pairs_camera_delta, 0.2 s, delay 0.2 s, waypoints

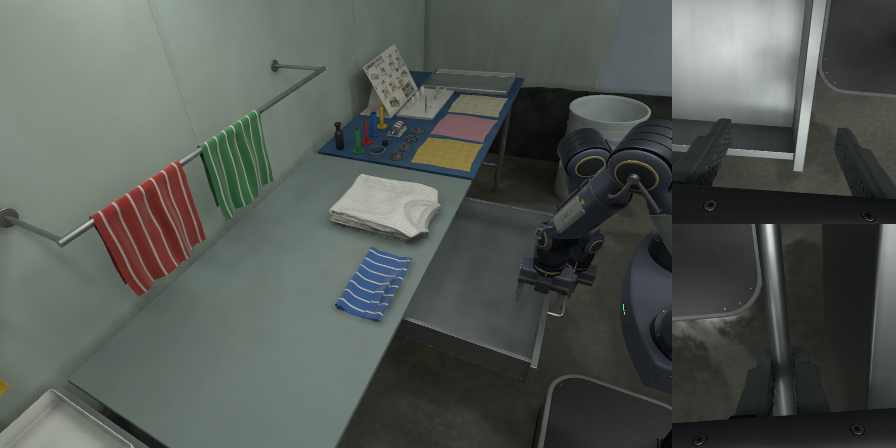R 714 214 1279, 9 78 62, -87 -24 43, 14. L 518 200 1056, 10 78 61, 87 23 -44, 80. Base. Camera 1772, -11 -78 -61

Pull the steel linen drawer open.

R: position x=+8 y=+3 z=-4 rotation rx=+0.2 ry=+0.1 rz=+0.5 grip=-14 | L: position x=-1 y=+0 z=+1 rotation rx=+0.2 ry=-0.1 rz=+0.1 | base forward=-1 left=+0 turn_left=+0.0
